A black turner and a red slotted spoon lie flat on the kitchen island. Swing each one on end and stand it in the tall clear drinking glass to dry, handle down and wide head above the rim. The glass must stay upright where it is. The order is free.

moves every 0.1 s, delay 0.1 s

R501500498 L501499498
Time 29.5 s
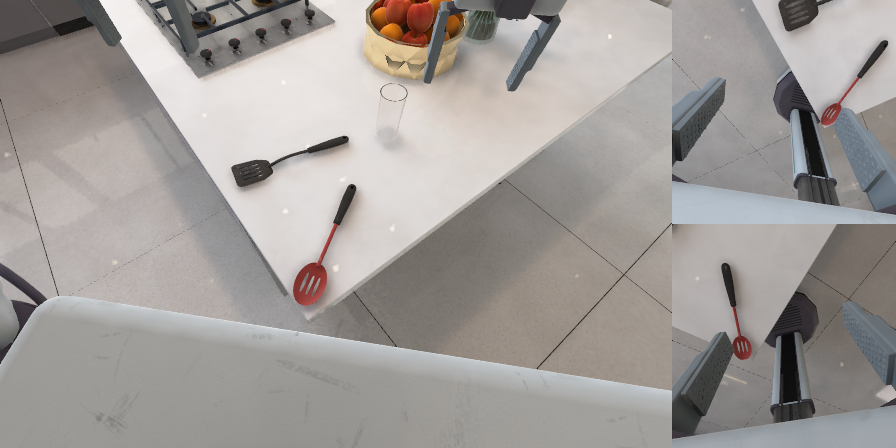C562 R547570343501600500599499486104e582495293 L438563353501600499599499485104e412489296 E508561

R501502498 L501501498
R501507498e498509502 L501507498e503508503
R501514498e497516501 L501514499e503516503
R501521499e498522502 L500521499e503522503
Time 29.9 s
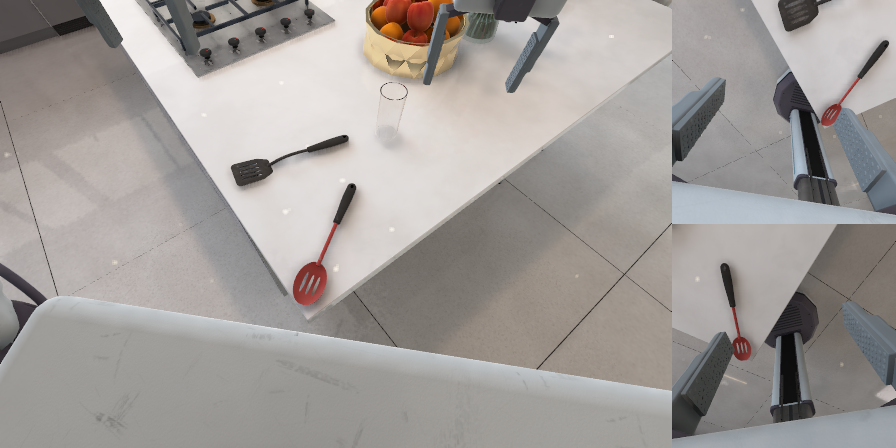C562 R547571343501600500599499486104e582496294 L438563353501600499599498485104e412489296 E508561

R500526499e500526504 L501526499e500524504
R500524499e500525503 L501524498e500524504
R501520498e499522502 L501520498e502522503
R501518498e498521501 L501518498e503520502
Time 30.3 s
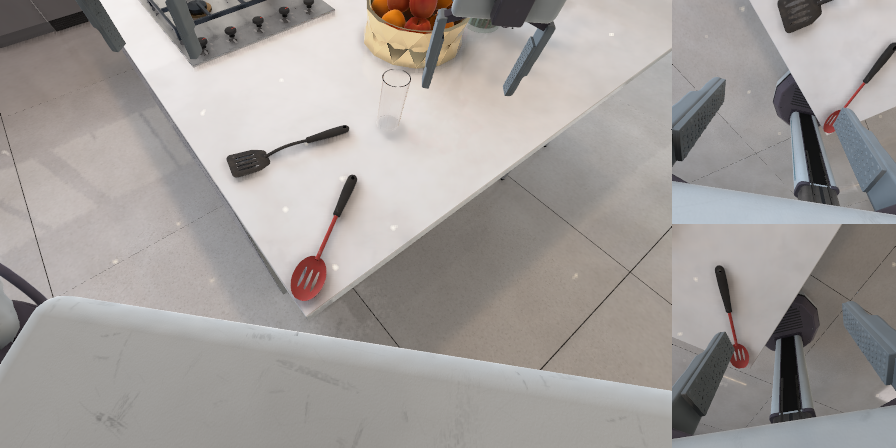C562 R547572343501600500599499486104e583496294 L438565353502600499599498485104e411490296 E508561

R501519497e498521501 L501518497e503520502
R501519498e498521501 L501518498e504520503
R501519498e498521502 L501519499e503521503
R501519499e498521502 L501519499e503521503
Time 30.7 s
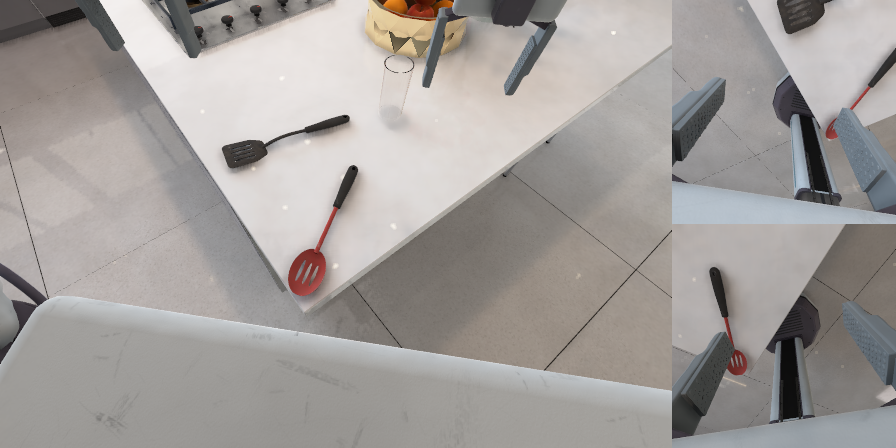C562 R547572343501600500599499486104e583496294 L438564353501600499599498485104e412490297 E508561

R500519499e498521502 L501519499e503521502
R500518498e497520501 L500517498e504520502
R501513498e496517500 L500512498e506517501
R501506498e496510500 L501505498e505510502
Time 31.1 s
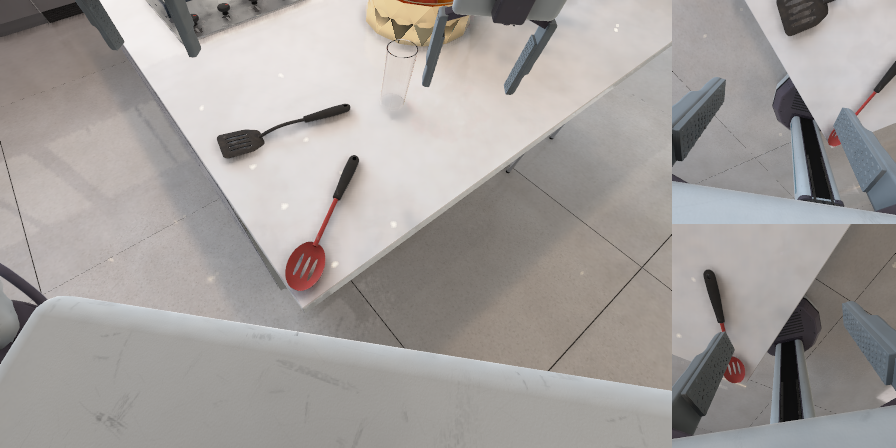C562 R547571343501600500599499486104e582496294 L438563353502600499599498485104e412489296 E508561

hold
hold
hold
hold
E500499
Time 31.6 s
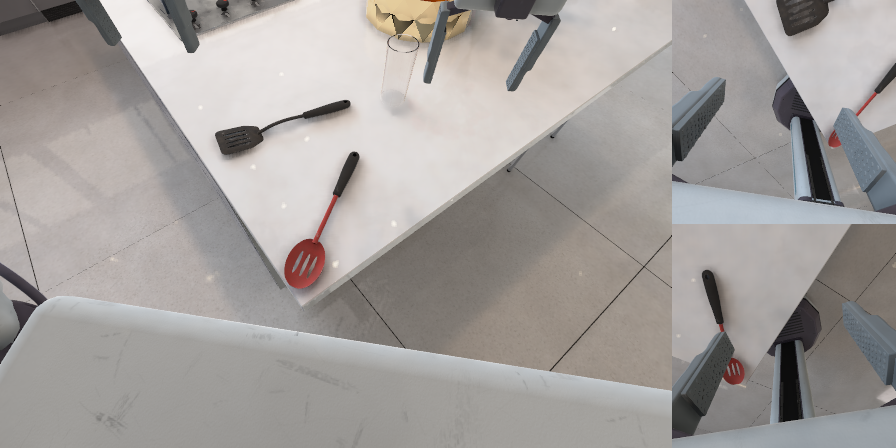C562 R547571343501600500599499486104e582495294 L438563353502600499599498485104e412489296 E508561

E496484
E489460
E484437
E483433
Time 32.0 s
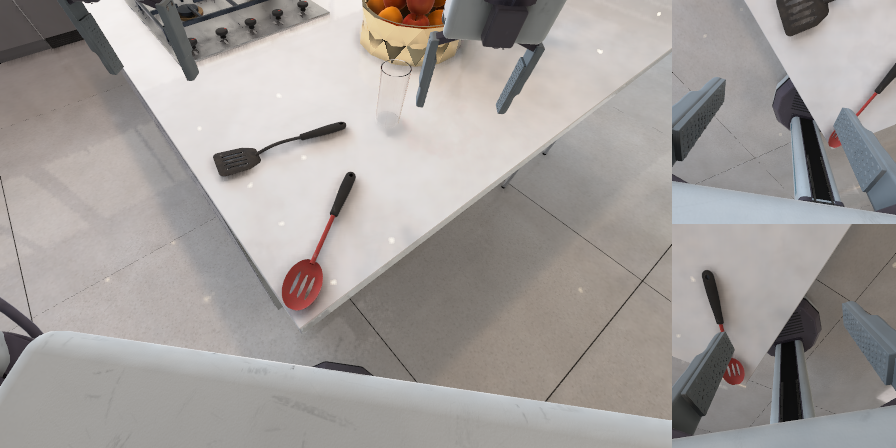C554 R543573343501600500599499490104e580498295 L434565349502600499599498488104e410491291 E507554

E487451
hold
hold
hold
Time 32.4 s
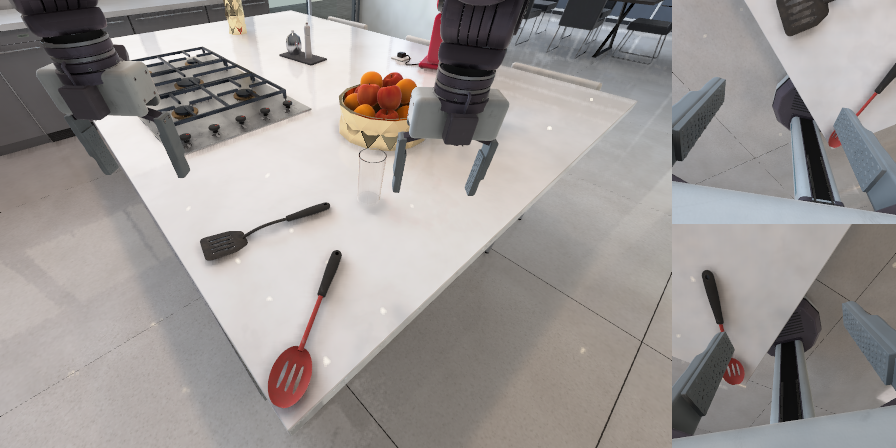C545 R538576343501600500600499494104e577501296 L429568344502600499600498493104e408495285 E504544

hold
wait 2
R498500497500497500460
R494501495500494500460e495497499
R490503493500490500460e493494497
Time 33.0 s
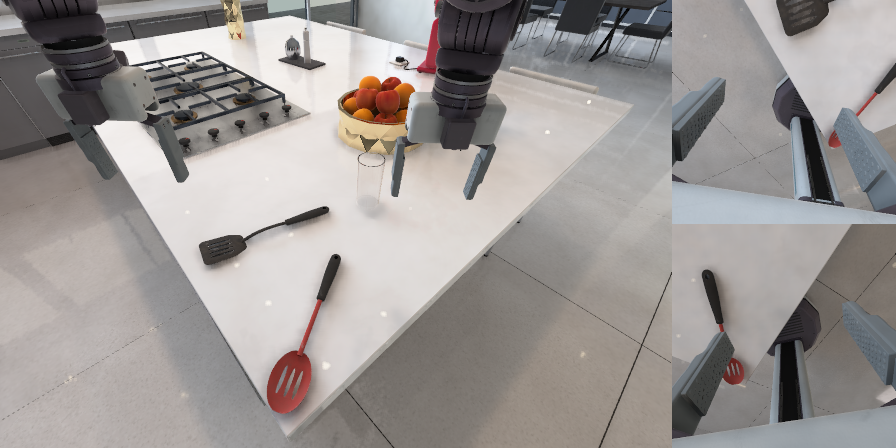C545 R537577342501600500600499497101e576501296 L429569344502600499600498493104e407495285 E504544

R488505492500487500460e492493496
R486506491500485500460e491494497
R485506490500483500463e492496499
R484506490500482501500e492499501
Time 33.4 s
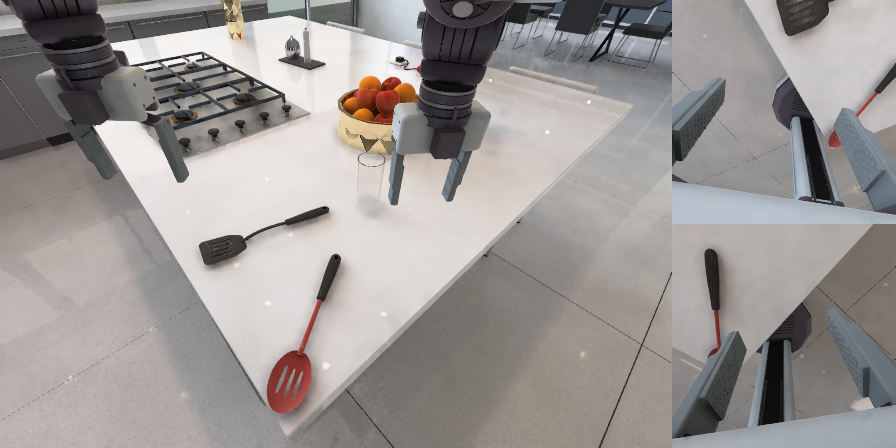C544 R532579339501600501599499517067e573497294 L429569344502600499600498493104e408495285 E504544

R484506490500482501500
R485506490500483500500
R486507490500483500500
R485508491500483500500
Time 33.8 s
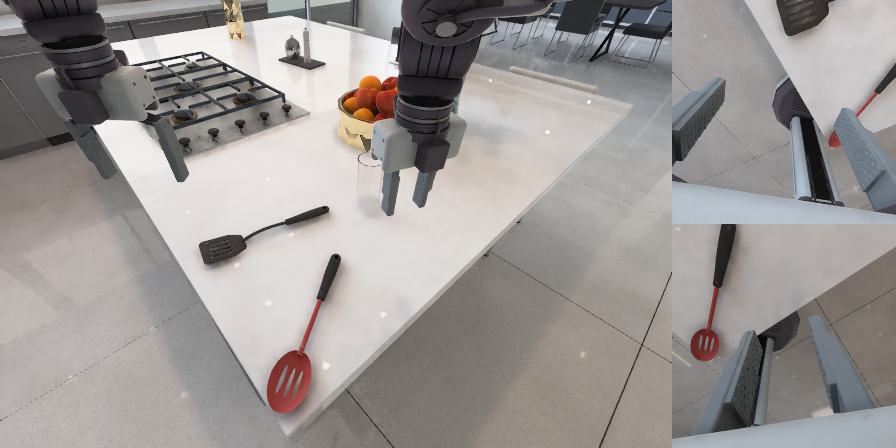C544 R525582336501600501591499542044e570497295 L429568344502600499600498493104e408495285 E504544

R486508491500482501500
R486508492500483501500
R486508492500482500500
R487507492500482500500
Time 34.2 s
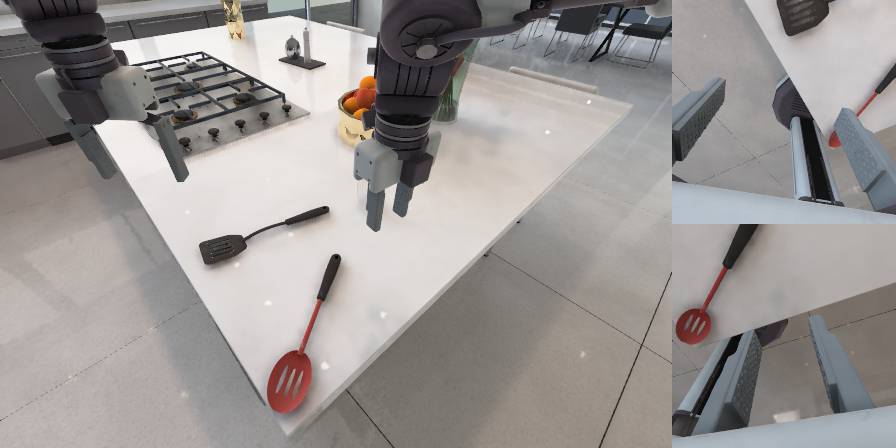C544 R518585332500600501577499564044e566498296 L429568344502600499600498493104e408495285 E504544

R488507492500483500500
R489508492500483500500
R490508492500483500500
R490508492500482501500
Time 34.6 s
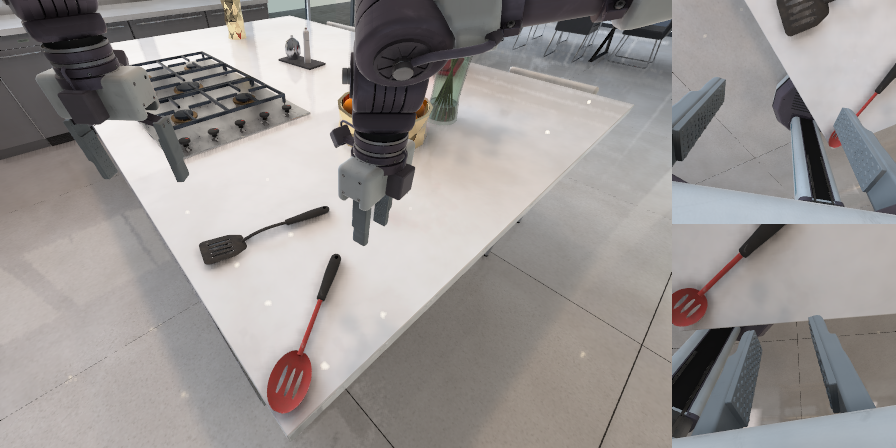C544 R513589330501600501557499582044e563499297 L429568344502600499600498493104e408495285 E504544

R489508493500482501500
R490508493500483500500
R490508493500483500500
R490508493500483500500
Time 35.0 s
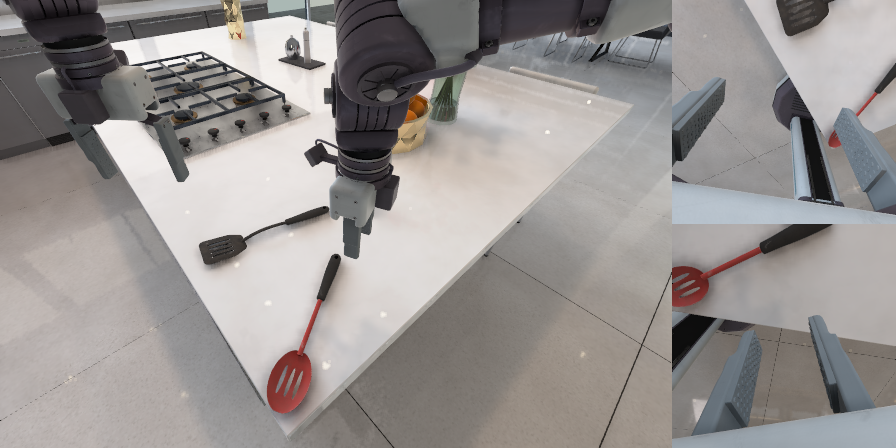C544 R508593327500600501534499594044e560500299 L429568344502600499600498493104e408495285 E504544

R490508493500482500500
R491508493500482501500
R492509493500483501500
R492510494500483500500
